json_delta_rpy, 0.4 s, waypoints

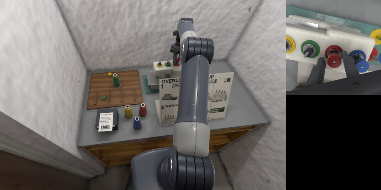R 695 -164 220, 0 0 -100, 47 -88 0, 37. Base. Head -7 54. Camera 15 144 818, 58 -7 -81, -13 -99 0

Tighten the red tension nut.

{"arm": {"position": {"x": 0.2, "y": 0.0, "z": 0.1}, "rotation": {"roll": 0.3, "pitch": 0.0, "yaw": 47.3}}, "head": {"pan": 0.0, "tilt": -0.1}}
